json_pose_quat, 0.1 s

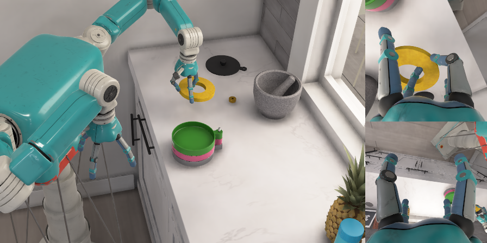R 350 -231 361, 0 0 -100, 0 100 0, 126, tips 0 -73 123, 72 0 123, 0 72 123, -72 0 123. L 330 393 127, -6 -4 -100, -76 -64 7, 26, tips 0 20 122, 82 0 119, 0 -19 123, -75 0 122. Base. Camera 839 -1039 1284, -25 71 -66, 94 35 2
{"right": {"position": [0.350, -0.231, 0.361], "rotation": [0.001, 0.000, -1.000, -0.001], "gripper": 0.126, "thumb": [0.000, -0.073, 0.123], "index": [0.072, 0.000, 0.123], "middle": [0.000, 0.072, 0.123], "ring": [-0.072, 0.000, 0.123]}, "left": {"position": [0.330, 0.393, 0.127], "rotation": [0.030, 0.906, -0.421, -0.021], "gripper": 0.026, "thumb": [0.000, 0.020, 0.122], "index": [0.082, 0.000, 0.119], "middle": [0.000, -0.019, 0.123], "ring": [-0.075, 0.000, 0.122]}, "base": [0.000, 0.000, 0.000]}

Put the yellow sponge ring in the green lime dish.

{"right": {"position": [0.350, -0.232, 0.361]}, "left": {"position": [0.352, 0.334, 0.137], "rotation": [0.034, 0.804, -0.594, -0.030], "gripper": 0.011, "thumb": [0.000, -0.004, 0.107], "index": [0.085, 0.000, 0.117], "middle": [0.000, 0.016, 0.098]}}
